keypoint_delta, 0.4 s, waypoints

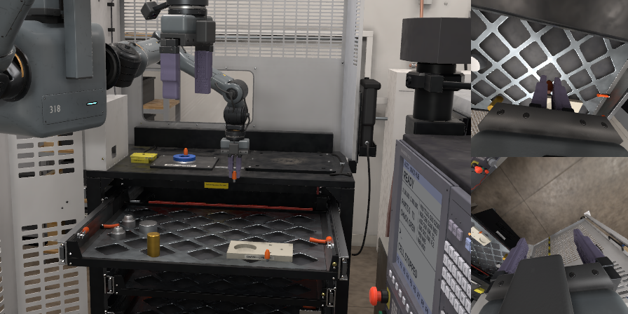R -80 99 1048, 0 100 0, -45 0 -89, 94. L 5 485 2062, 0 100 0, 99 0 -10, 14. Base. Camera 1726, 0 20 98, 100 -2 0

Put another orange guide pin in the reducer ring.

R500499500500501500500501500 L412453611485500502514500499 B500500500
